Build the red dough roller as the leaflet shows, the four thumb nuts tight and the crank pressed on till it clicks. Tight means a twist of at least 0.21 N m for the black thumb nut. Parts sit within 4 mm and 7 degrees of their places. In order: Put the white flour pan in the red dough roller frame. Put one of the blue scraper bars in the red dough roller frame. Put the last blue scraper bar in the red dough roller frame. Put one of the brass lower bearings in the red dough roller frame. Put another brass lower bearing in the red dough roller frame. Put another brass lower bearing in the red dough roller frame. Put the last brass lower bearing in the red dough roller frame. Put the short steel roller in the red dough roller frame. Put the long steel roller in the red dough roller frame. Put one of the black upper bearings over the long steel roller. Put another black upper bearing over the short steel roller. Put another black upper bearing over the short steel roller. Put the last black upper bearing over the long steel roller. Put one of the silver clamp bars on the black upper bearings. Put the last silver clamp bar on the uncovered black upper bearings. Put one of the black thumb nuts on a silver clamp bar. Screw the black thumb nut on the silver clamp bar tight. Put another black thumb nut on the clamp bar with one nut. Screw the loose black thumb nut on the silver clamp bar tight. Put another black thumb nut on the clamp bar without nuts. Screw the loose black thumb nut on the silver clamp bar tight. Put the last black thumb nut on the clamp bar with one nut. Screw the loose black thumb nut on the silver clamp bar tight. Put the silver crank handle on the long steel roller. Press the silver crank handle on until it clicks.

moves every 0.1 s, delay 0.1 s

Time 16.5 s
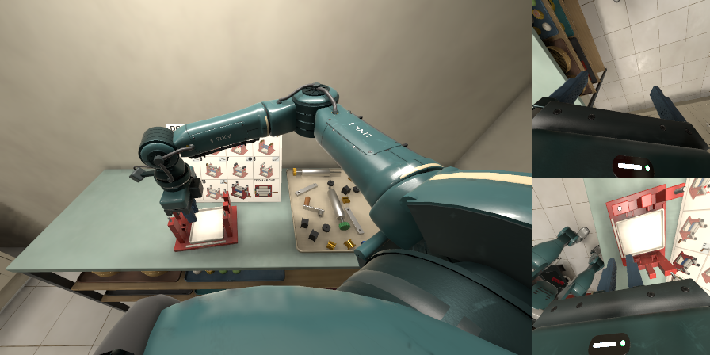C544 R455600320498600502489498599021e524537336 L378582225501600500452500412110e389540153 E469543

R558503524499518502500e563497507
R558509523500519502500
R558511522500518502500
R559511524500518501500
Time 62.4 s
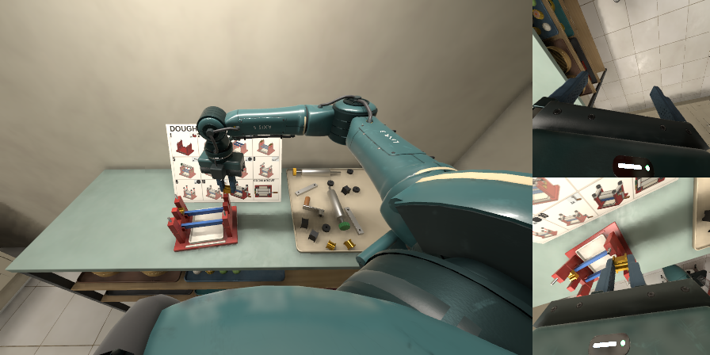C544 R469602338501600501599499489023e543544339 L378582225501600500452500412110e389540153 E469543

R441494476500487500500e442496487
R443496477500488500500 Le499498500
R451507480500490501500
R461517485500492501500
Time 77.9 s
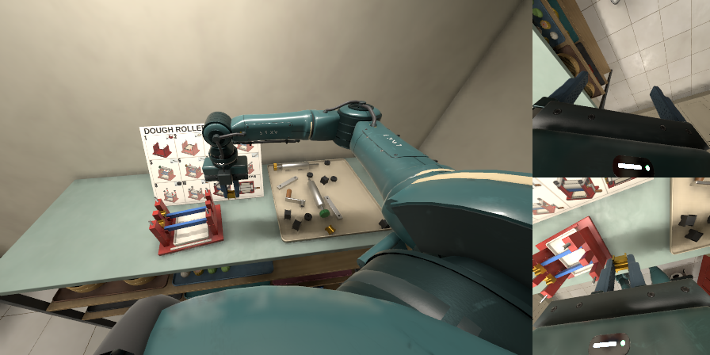C544 R476603336501600500600499508023e549546339 L378581225501600500452500412110e389540153 E469543

R455499507501488501500
R467513505500492501500
R483519503500496500500
R496517502
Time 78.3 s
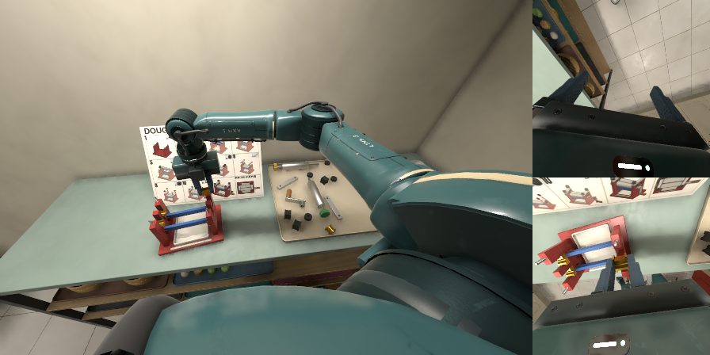C544 R455604339501600500597499526023e529546337 L378581225501600500452500412110e389540153 E469543

R501510501501500501500
hold
hold
R501500500
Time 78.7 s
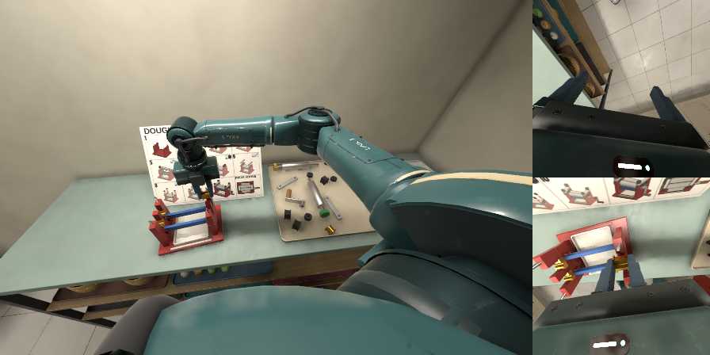C544 R455607340500600501596499527023e528548336 L378581225501600500452500412110e389540153 E469543

R501501500
R501505500
R502509500499500499500
R501511500
R500513500
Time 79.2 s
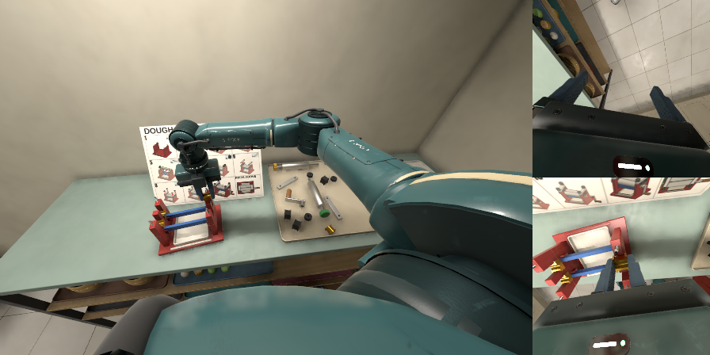C544 R455610340501600501596499527023e528549336 L378581225501600500452500412110e389540153 E469543

R500519500
R500523500
R500520500
R501514500
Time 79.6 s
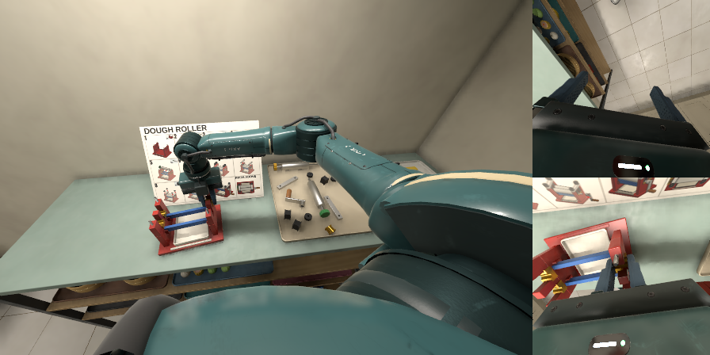C544 R455617340501600501596499527023e528553336 L378581225501600500452500412110e389540153 E469543

R501507500
hold
hold
R500500500500500500500
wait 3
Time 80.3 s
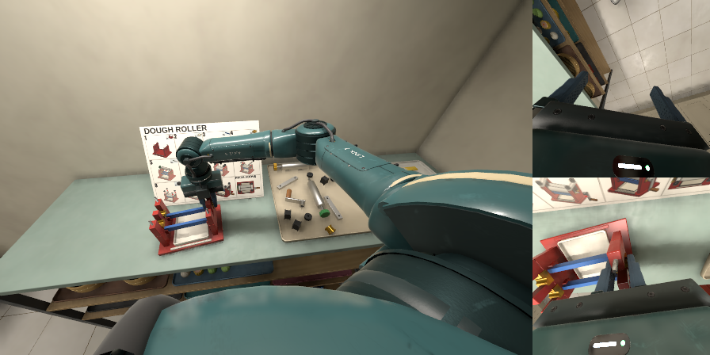C544 R455620340501600501596499527023e528555335 L378581225501600500452500412110e389540153 E469543

R500500500500500500515
R500500500500500500509
hold
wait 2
R500490500
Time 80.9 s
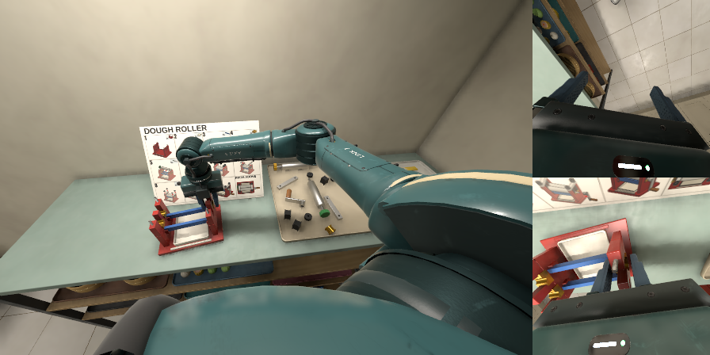C544 R455620340501600501596499526032e528555335 L378581225501600500452500412110e389540153 E469543

R501477500
R502461500
R504450500500500499469
R521460499500501499500
